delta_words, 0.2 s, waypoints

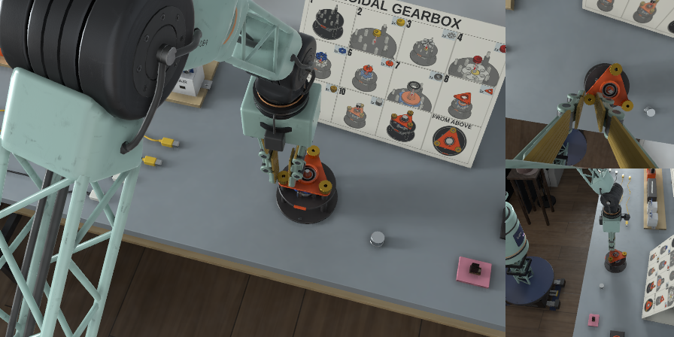R -2 1082 640, 0 100 0, 97 0 -25, 24. Camera 1204, -5 86 51, 100 6 0

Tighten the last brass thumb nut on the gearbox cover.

R right 0 cw 1 open 15
